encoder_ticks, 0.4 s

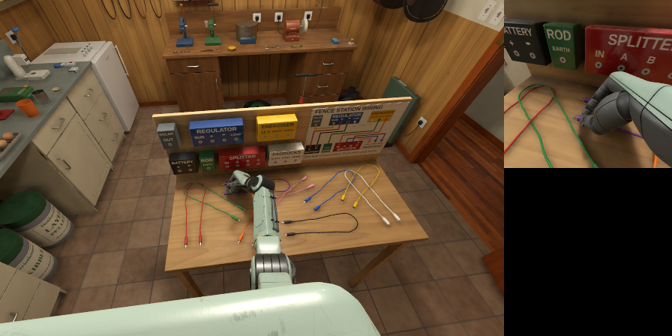R joints -84 32 52 38 -50 -8, 6 707 27, -54 3 -84, 5 100 0, 0, tips 21 47 148, 23 63 149, 8 53 78, -13 50 70. Torso joints 755. Base. Head 83 48. Camera 39 79 873, 8 66 -74, 99 -12 0
1093,2407,2643,2479,1482,1953,0,21,47,148,23,63,149,8,53,78,-13,50,70,755,0,0,2048,2994,2595

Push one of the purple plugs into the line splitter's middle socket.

1092,2403,2672,2467,1463,1972,0,20,47,148,23,62,150,8,52,90,-13,49,80,755,0,0,2048,2994,2595
